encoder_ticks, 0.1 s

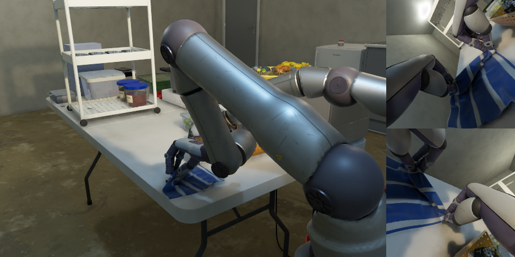R joints -37 86 37 14 21 -51, 635 294 38, 27 16 -95, 34 91 25, 0, tips 17 42 138, 23 55 138, 6 53 139, -12 53 134. L joints 20 45 139 -157 86 151, 519 385 49, 32 46 -83, -78 -38 -51, 0, tips 17 -43 138, 23 -57 139, 5 -55 139, -12 -53 134. Camera -368 519 481, 93 -20 -32, -22 -98 -3
1625,3022,2474,2209,2288,1465,0,17,42,138,23,55,138,6,53,139,-12,53,134,2280,2563,3630,259,3031,3771,0,17,-43,138,23,-57,139,5,-55,139,-12,-53,134

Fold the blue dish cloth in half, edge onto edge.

1627,3014,2494,2226,2287,1446,0,19,63,131,22,42,133,5,46,135,-12,54,134,2279,2571,3648,262,3050,3780,1,18,-63,130,22,-46,134,5,-47,135,-13,-53,134
